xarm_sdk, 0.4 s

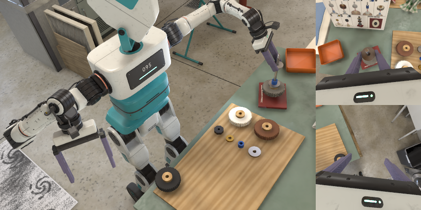R 368 -443 339, 31 -14 -94, -42 -91 0, 128. L 470 475 210, 47 17 -87, 34 -94 0, 50. Camera 982 -548 1166, -57 39 -72, 68 72 -15
right.set_servo_cartesian([367.7, -442.6, 339.4, -180.0, -20.0, -24.8])
right.set_gripper_position(850)
left.set_servo_cartesian([469.9, 475.3, 209.7, 179.9, -29.9, 20.0])
left.set_gripper_position(330)

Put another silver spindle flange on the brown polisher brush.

right.set_servo_cartesian([367.4, -442.7, 339.8, -180.0, -20.0, -24.8])
left.set_servo_cartesian([470.0, 475.6, 243.8, 179.9, -30.0, 20.1])
left.set_gripper_position(286)
